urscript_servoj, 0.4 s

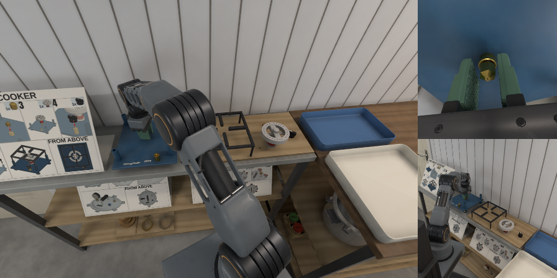R joints -11 41 73 0 66 135, 602 106 865, 0 0 -100, -83 56 0, 25. Torso joints 380. Base. Head -27 47. Camera 11 130 1408, 61 -31 -73, -45 -89 0
servoj([-0.1918, 0.7103, 1.2814, 0.0016, 1.1546, 2.3545])
rq_move(188)
set_torso([0.380])
set_base([0.000, 0.000, 0.0000])
set_head([-0.4708, 0.8190])

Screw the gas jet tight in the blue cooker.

servoj([-0.1921, 0.7091, 1.2841, -0.0015, 1.1533, 1.8467])
set_base([0.000, 0.000, 0.0003])
